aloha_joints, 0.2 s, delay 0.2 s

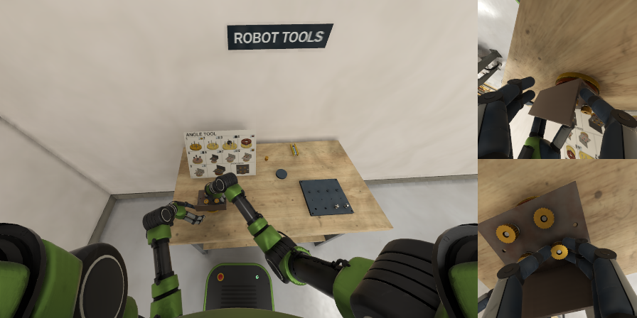R joints -37 12 88 27 -70 137, 466 124 69, 0 0 -100, -22 -98 0, 15, tips 0 -16 145, 12 16 146, -12 16 146. L joints 21 -23 121 20 -64 -148, 393 210 86, 17 -61 -77, 76 58 -29, 69, tips 0 44 145, 12 -42 146, -12 -42 147. Torso joints 707. Base. Head 0 52. Camera 109 1 887, 62 0 -79, 0 -100 0
[0.362, -0.397, 2.112, 0.343, -1.125, -2.589, 0.55, 0.000, 0.044, 0.145, 0.012, -0.042, 0.146, -0.012, -0.042, 0.147, -0.639, 0.213, 1.532, 0.469, -1.217, 2.383, 0.12, 0.000, -0.016, 0.145, 0.012, 0.016, 0.146, -0.012, 0.016, 0.146, 0.707, 0.000, 0.000, 0.000, 0.001, 0.901]

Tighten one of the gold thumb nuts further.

[0.362, -0.396, 2.111, 0.343, -1.124, -2.589, 0.55, 0.000, 0.043, 0.146, 0.012, -0.043, 0.147, -0.012, -0.043, 0.147, -0.642, 0.211, 1.535, 0.463, -1.211, 2.396, 0.17, 0.000, -0.020, 0.145, 0.012, 0.020, 0.146, -0.012, 0.021, 0.147, 0.708, 0.000, 0.000, 0.000, -0.001, 0.901]
